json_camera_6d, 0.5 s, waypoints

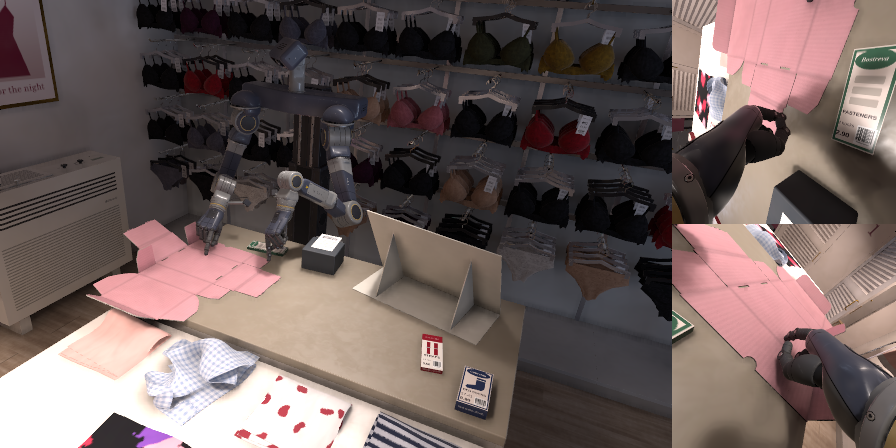R -455 85 1722, -16 95 27, -18 24 -95, 0, tips 33 78 94, 28 113 120, 5 41 64, -9 37 59, -22 37 55. L -176 89 1614, 35 88 33, 76 -47 45, 0, tips 32 -78 95, 28 -106 124, 5 -40 64, -10 -37 59, -22 -38 55. Base. Camera 820, 7 -91 -41
{"right": {"position": [-0.455, 0.085, 1.722], "rotation": [0.969, 0.205, -0.137, -0.185, 0.235, -0.954], "gripper": 0.000, "thumb": [0.033, 0.078, 0.094], "index": [0.028, 0.113, 0.120], "middle": [0.005, 0.041, 0.064], "ring": [-0.009, 0.037, 0.059], "little": [-0.022, 0.037, 0.055]}, "left": {"position": [-0.176, 0.089, 1.614], "rotation": [-0.548, -0.096, 0.831, 0.762, -0.467, 0.449], "gripper": 0.000, "thumb": [0.032, -0.078, 0.095], "index": [0.028, -0.106, 0.124], "middle": [0.005, -0.040, 0.064], "ring": [-0.010, -0.037, 0.059], "little": [-0.022, -0.038, 0.055]}, "base": [0.000, 0.000, 0.000]}

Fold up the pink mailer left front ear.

{"right": {"position": [-0.456, 0.091, 1.725], "rotation": [0.969, 0.209, -0.135, -0.189, 0.265, -0.946], "gripper": 0.000, "thumb": [0.033, 0.078, 0.095], "index": [0.030, 0.105, 0.123], "middle": [0.005, 0.040, 0.065], "ring": [-0.009, 0.037, 0.059], "little": [-0.022, 0.037, 0.055]}, "left": {"position": [-0.176, 0.091, 1.612], "rotation": [-0.548, -0.097, 0.831, 0.762, -0.468, 0.448], "gripper": 0.000, "thumb": [0.033, -0.079, 0.095], "index": [0.029, -0.110, 0.121], "middle": [0.005, -0.041, 0.065], "ring": [-0.010, -0.038, 0.059], "little": [-0.022, -0.038, 0.055]}, "base": [0.000, 0.000, 0.000]}
